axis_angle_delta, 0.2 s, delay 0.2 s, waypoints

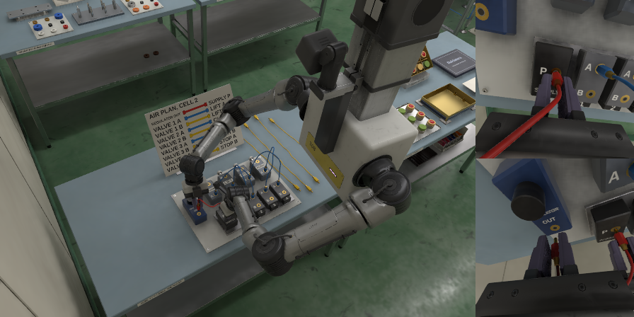R 448 -233 98, 5 37 -93, -99 12 0, 14. L 341 -153 79, 4 -25 -97, -99 -13 0, 14. Base. Camera 736 630 1422, -31 -58 -76, -91 42 4

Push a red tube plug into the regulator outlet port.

right position: 0.1 0.2 -1.4; rotation: -0.96 0.22 -0.18 2.8; gripper: 1.2
left position: 0.0 0.0 -0.1; rotation: -0.99 0.10 0.01 0.4; gripper: 1.2
base: 0.0 0.0 0.0
